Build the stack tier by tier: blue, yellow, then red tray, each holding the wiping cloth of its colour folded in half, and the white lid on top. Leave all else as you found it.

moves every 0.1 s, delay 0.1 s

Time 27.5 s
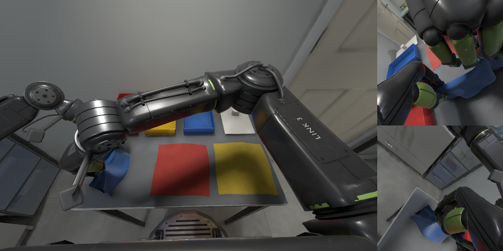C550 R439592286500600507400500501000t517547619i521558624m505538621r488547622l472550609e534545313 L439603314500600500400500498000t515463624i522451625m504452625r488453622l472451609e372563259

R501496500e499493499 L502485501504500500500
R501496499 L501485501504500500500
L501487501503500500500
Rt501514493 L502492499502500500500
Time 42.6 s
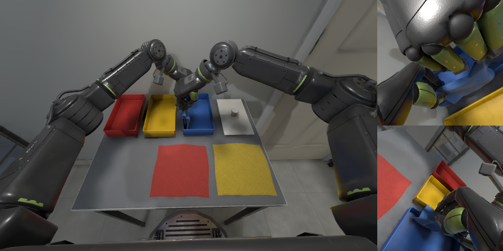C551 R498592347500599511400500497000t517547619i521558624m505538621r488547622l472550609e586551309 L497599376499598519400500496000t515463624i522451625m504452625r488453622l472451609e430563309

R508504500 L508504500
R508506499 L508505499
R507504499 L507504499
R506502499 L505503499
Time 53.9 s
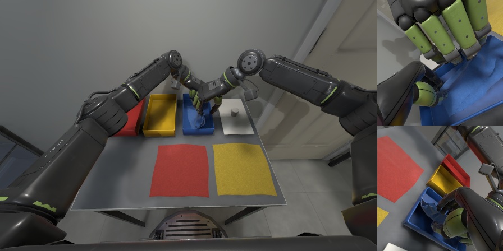C551 R517596347499599510400500497024t515527624i521567626m504566625r487567622l472569609e600555300 L510610373500600504400500497000t515462625i521446626m504451627r488446622l472445609e445566311

Lt500493498i500504499m500504498r500506500l501506500
Lt500486495i499508497m500506496l500504500
Lt501479492i499511496m500507496
Lt502476491i499512496m501507496
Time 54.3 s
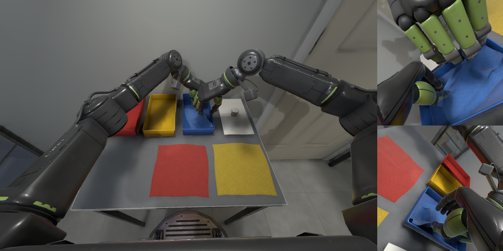C551 R517596347499599510400500497024t515527624i521567626m504566625r487567622l472569609e600555300 L510610373500600504400500497000t515463626i521449626m504452626r488452622l472451609e445566311

hold
hold
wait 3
R499500499
R498502499500499499500
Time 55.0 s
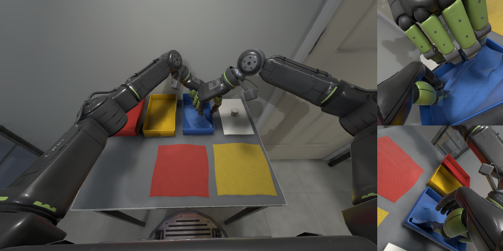C551 R517596347499599510400500497024t515527624i521567626m504566625r487567622l472569609e600555300 L510610373500600504400500497000t516461626i522448626m504452626r488453622l472451609e445566311

R498504499500499498500
R498504500500500497500
R498504500
R498504499501500498500
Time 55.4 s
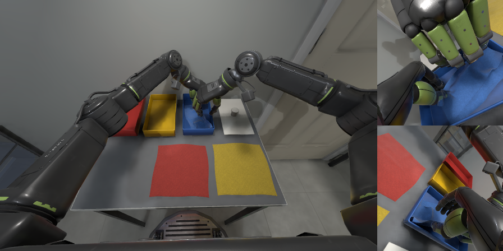C551 R516598347502599510400502497024t515527624i521567626m504566625r487567622l472569609e599555301 L510610373500600504400500497000t516461626i522448626m504452626r488453622l472451609e445566311

R498505498501500498500
R497505499500500498500
R497505499500500498500
R498505499500500497500
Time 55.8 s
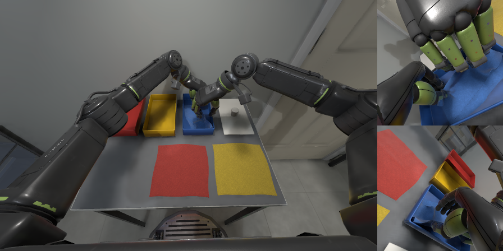C550 R516601347505599511400505497024t515527624i521567626m504566625r487567622l472569609e598556302 L510610373500600504400500497000t516461626i522448626m504452626r488453622l472451609e445566311

R499504499
R499504499500500498500
R499505499500500498500
R499505499501500498500
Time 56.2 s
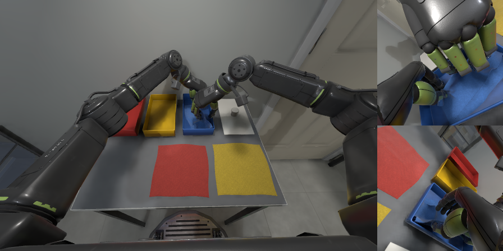C551 R516603347508599510400508497024t515527624i521567626m504566625r487567622l472569609e597556303 L510610373500600504400500497000t516461626i522448626m504452626r488453622l472451609e445566311

R499504499501500498500
R499504499500500498500
R499504499
R499504499500500499500
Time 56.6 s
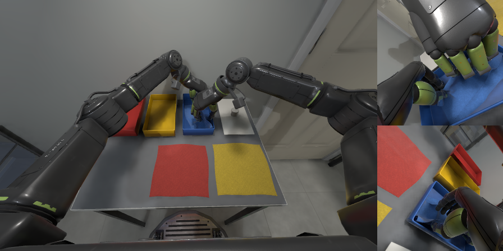C551 R516606347511599511401511497024t515527624i521567626m504566625r487567622l472569609e596556303 L510610373500600504400500497000t516461626i522448626m504452626r488453622l472451609e445566311

R499504499
R499504499500500499500
R500505499500500498500
R500505499
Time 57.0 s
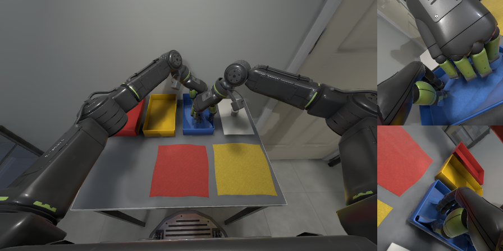C551 R516608347512599511401512497024t515527624i521567626m504566625r487567622l472569609e595557303 L510610373500600504400500497000t516461626i522448626m504452626r488453622l472451609e445566311

R499503498
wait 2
R499499499
hold
Rt500503500i500496500m500498500r500498500l501497500
R499501500501500499500t500506500i500493500m500495500r500495500l501495500e499497501
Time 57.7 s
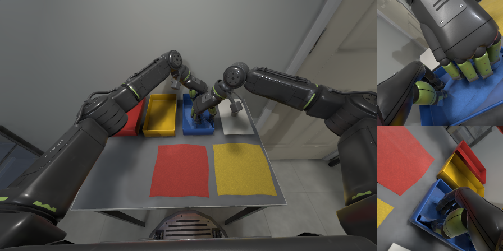C551 R516609347513599511401513497024t515527624i521567626m504566625r487567622l472569609e595558304 L510610373500600504400500497000t516461626i522448626m504452626r488453622l472451609e445566311

R500503500l500495500
R499502499t500505500i500493500m500495500r500495500l500495500
Rt500504500i500493500m500495500r500495500l500495500
Rt500504500i500493500m500495500r500495500l500495500
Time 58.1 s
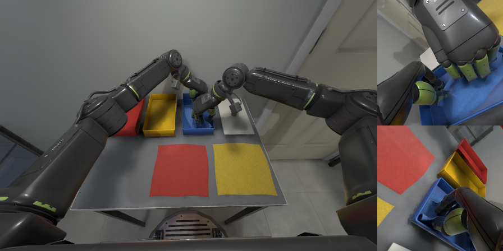C551 R516610347514598511401514497012t515533624i521560626m504561625r487562622l472563609e595557304 L510610373500600504400500497000t516461626i522448626m504452626r488453622l472451609e445565311

Rt500505500i500493499m500495500r500495500l500495500
Rt500505500i500493499m500495500r500495500l500495500
Rt500505500i500494499m500495500r500495500l500495500
Rt500506500i500494499m500495500r500495500l500495500
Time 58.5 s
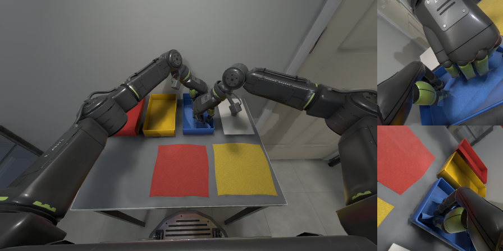C551 R516610347514598511401514497001t515537625i521552626m504555626r487556622l472557609e595557304 L510610373500600504400500497000t516461626i522448626m504452626r488453622l472451609e445565311

Rt500508499m500494499r500494500l500495500
Rt500504499m500494500r500494500l501495500
Rt501511497i499494498m500498499
Rt501518494i498490497m500497498
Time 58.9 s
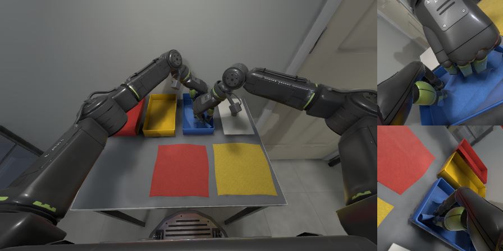C551 R516610347514598511401514497000t515537626i522551626m504550626r487549622l472551609e595557304 L510610373500600504400500497000t516461626i522448626m504452626r488453622l472451609e445565311

Rt502525491i498488495m500495496
R500499499
Rm501495497
hold
hold
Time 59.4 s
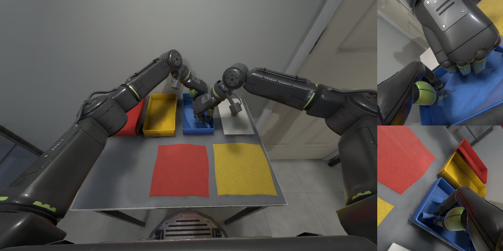C551 R516610347514598512401514497000t514539626i521552626m503550625r487548622l473549609e595557304 L510610373500600504400500497000t516461626i522448626m504452626r488453622l472451609e445565311

L498499499
hold
hold
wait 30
R498497500500501501500 L499497500
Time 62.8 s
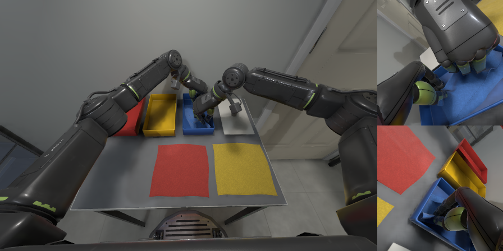C551 R516610347514598511401514497000t514539626i521552626m504550625r487548622l473549609e595557304 L509610373500600504400500497000t516461626i522448626m504452626r488453622l472451609e445565311

R496495501 L499495501
R494492502500500502500 L498492503
R493489503500500503500 L497491504501499499500
R493487503500501503500 L497489504
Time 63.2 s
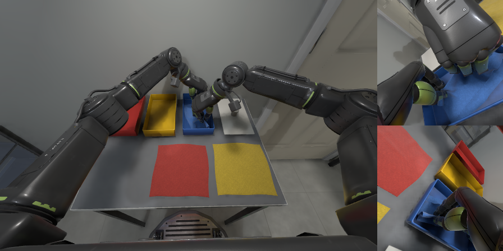C551 R514609348512599511401512497000t514539626i521552626m504550625r487548622l473549609e594557304 L509608374500600504400500497000t516461626i522448626m504452626r488453622l472451609e446564311

R493486503500501503500 L496487503502500500500
R493486502500500503500 L497486502
R494487501500500503500 L497486502502500500500
R494486500500500503500 L497485501502500500500
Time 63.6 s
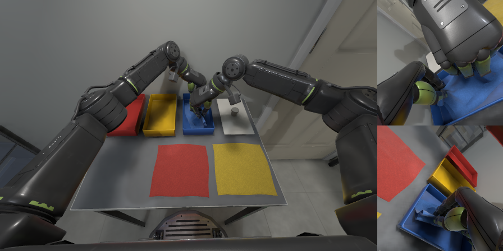C551 R512603349507599511400508498000t514539626i521552626m504550625r487547622l473549609e593556305 L508603376500600506400500497000t516461626i522448626m504452626r488453622l472451609e446562311

R495485500500500503500 L495485500502500500500
R495485500500500503500 L495485499502500500500
R494486500500500503500 L495486499502500500500
R493486500500500502500 L496485499502500500500
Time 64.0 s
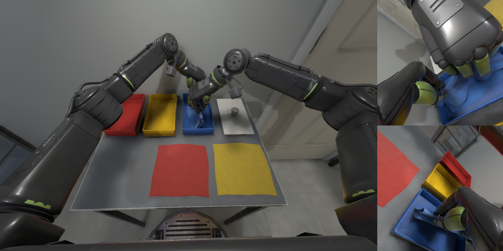C551 R509597350502599511400502498000t514539626i521552626m504550625r487547622l473549609e593555305 L507597377500600509400500497000t516461626i522448626m504452626r488453622l472451609e444559312

R493485500500500502500 L495485499502500500500
R492485499e495493503 L494486499
R492487499e495491503 L493487499
R492487499 L493487499e497492500
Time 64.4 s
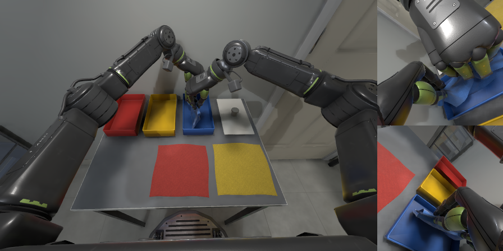C551 R506591350500599510400500498000t514539626i521552626m504550625r487547622l473549609e591553306 L505591377500599511400500497000t516461626i522448626m504452626r488453622l472451609e441557312

R493488499 L493488498e496492500
R494490499 L494490499
R496494499 L496495499
R498496499 L498496499
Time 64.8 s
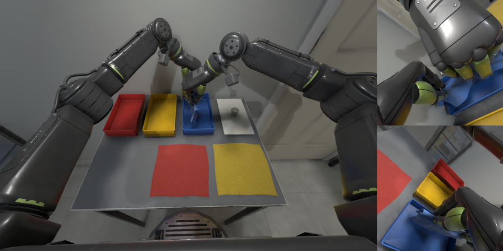C551 R504587350500599510400500498000t514539626i521552626m504550625r487547622l473549609e589550307 L502587377500599511400500497000t516461626i522448626m504452626r488453622l472451609e440554312

hold
hold
hold
hold
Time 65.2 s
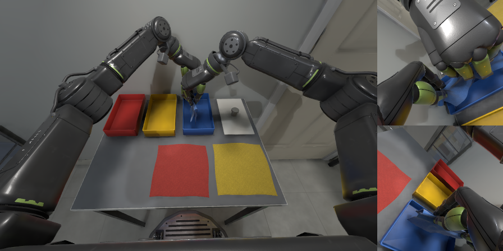C551 R503587350500599510400500498000t514539626i521552626m504550625r487547622l473549609e589549307 L502587377500599511400500497000t516461626i522448626m504452626r488453622l472451609e439554312

hold
hold
hold
hold
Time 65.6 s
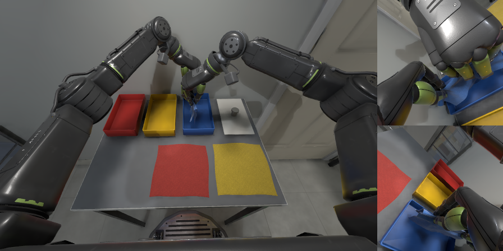C551 R503587350500599510400500498000t514539626i521552626m504550625r487547622l473549609e589549307 L502587377500599511400500497000t516461626i522448626m504452626r488453622l472451609e439554312

hold
hold
hold
R498499499 L498499498501500500500
R495498498 L496499497
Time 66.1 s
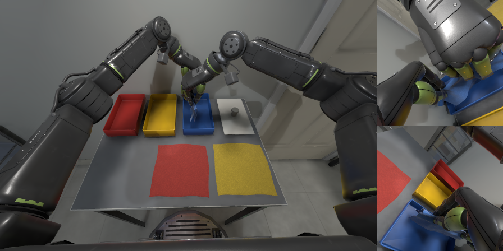C551 R503587350500599510400500498000t514539626i521552626m504550625r487547622l473549609e589549307 L502587377500599511400500497000t516461626i522448626m504452626r488453622l472451609e439554312

R492498497 L492499496502500500500
R490498497 L490500496502500500500
R490498497 L490501496502500500500
R490499497 L491502496502500500500
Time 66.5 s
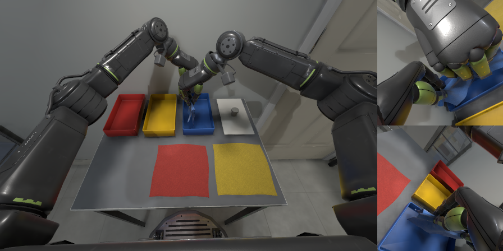C551 R501587349500599510400500498000t514539626i521552626m504550625r487547622l473549609e587549308 L499587376500599514400500497000t516461626i522448626m504452626r488453622l472451609e435556311

R489500496 L491502495
R488501496 L491503496501500500500
R491503497 L493505497
R494505498 L496507498
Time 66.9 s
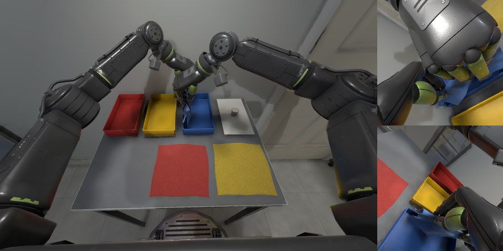C551 R496587348500599510400500498000t514539626i521552626m504550625r487547622l473549609e584549310 L496588375500599516400500497000t516461626i522448626m504452626r488453622l472451609e430558310

R498507498 L499508498
R502508498 L501509499
R505508498 L503509499
R506507499 L506508498
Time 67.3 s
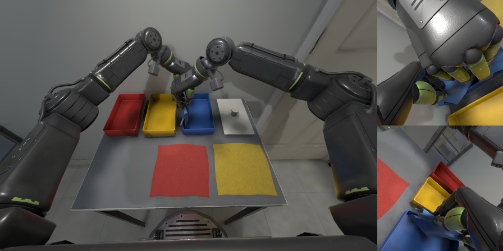C551 R495590348500599510400500498000t514539626i521552626m504550625r487547622l473549609e584551310 L495592375500599516400500497000t516461626i522448626m504452626r488453622l472451609e429560310

R507506499 L508507498
R508506499 L509506499
R508506499 L508506499
R508507499 L508506499
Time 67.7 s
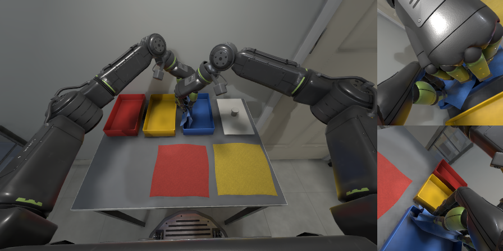C551 R498593348500599510400500498000t514539626i521552626m504550625r487547622l473549609e586553309 L498596374500599516400500497000t516461626i522448626m504452626r488453622l472451609e431562310

R508506499 L507505499
R508506499 L507504500
R506504499 L505503500
R504502500 L503502499
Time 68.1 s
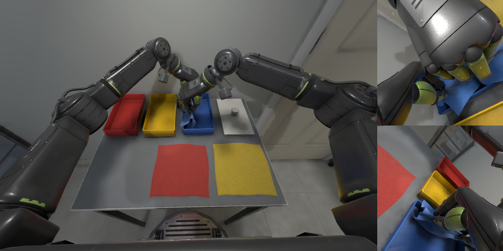C551 R501597348500599510400500498000t514539626i521552626m504550625r487547622l473549609e589555307 L501598375500599516400500497000t516461626i522448626m504452626r488453622l472451609e434563310

hold
hold
L500498498
hold
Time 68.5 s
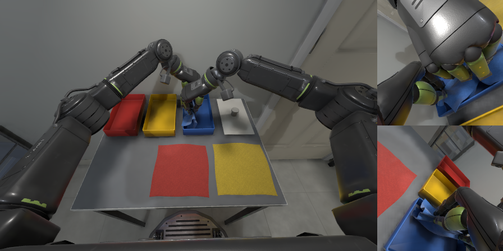C551 R502597348500599510400500498000t514539626i521552626m504550625r487547622l473549609e590555307 L502599375500599516400500497000t516461626i522448626m504452626r488453622l472451609e434564310

hold
hold
hold
hold
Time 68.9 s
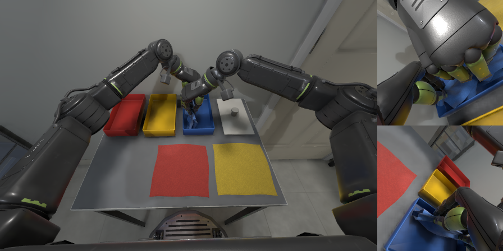C551 R502597348500599510400500498000t514539626i521552626m504550625r487547622l473549609e590555307 L502599375500599516400500497000t516461626i522448626m504452626r488453622l472451609e434564310

hold
hold
hold
hold
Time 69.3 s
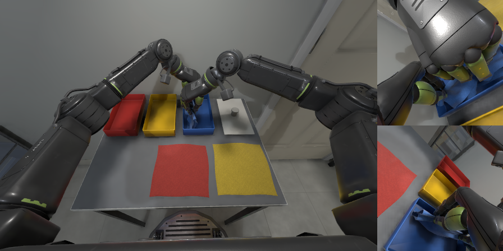C551 R502597348500599510400500498000t514539626i521552626m504550625r487547622l473549609e590555307 L502599375500599516400500497000t516461626i522448626m504452626r488453622l472451609e434564310

hold
hold
hold
hold
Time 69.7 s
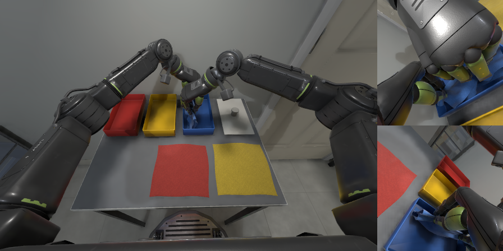C551 R502597348500599510400500498000t514539626i521552626m504550625r487547622l473549609e590555307 L502599375500599516400500497000t516461626i522448626m504452626r488453622l472451609e434564310

R497499499 L499500499
R495500499
R495500499 L498501499
R495501499 L498501499
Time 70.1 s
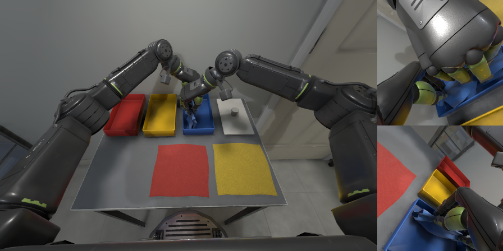C551 R501598348500599510400500498000t514539626i521552626m504550625r487547622l473549609e589555307 L502599375500599516400500497000t516461626i522448626m504452626r488453622l472451609e434564310

R495502499501499501500 L499501498
R496503499 L499502499
R498504499 L499504499
R500505499 L500504499
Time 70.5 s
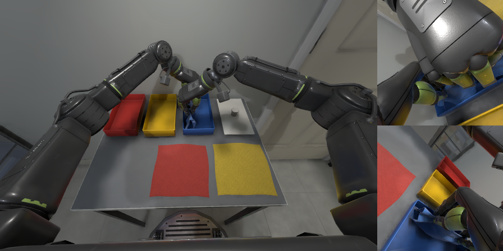C551 R500599348499599511400499497000t514539626i521552626m504550625r487547622l473549609e588556308 L502600375500599516400500497000t516461626i522448626m504452626r488453622l472451609e434564310

R500505499 L500504499
R501504499 L501504499
R501504499e500499500 L501503499
R503503499 L502502499
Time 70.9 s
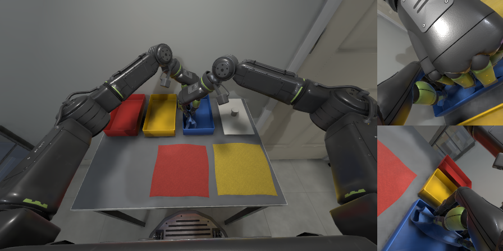C551 R500601348499599511400499497000t514539626i521552626m504550625r487547622l473549609e588557307 L502603375500599516400500497000t516461626i522448626m504452626r488453622l472451609e434565310

R504502499 L502502499
R504503499 L502502499
R504503499 L502501499
R504503499 L502501499
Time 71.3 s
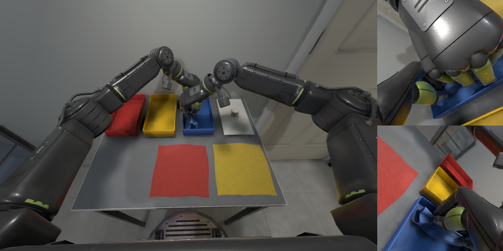C551 R501603348499599511400499497000t514539626i521552626m504550625r487547622l473549609e589558307 L503605375500599516400500497000t516461626i522448626m504452626r488453622l472451609e435566310

R504502499 L502501499
R504502499 L502501499
R505502499 L502502498
R504503499 L502502498
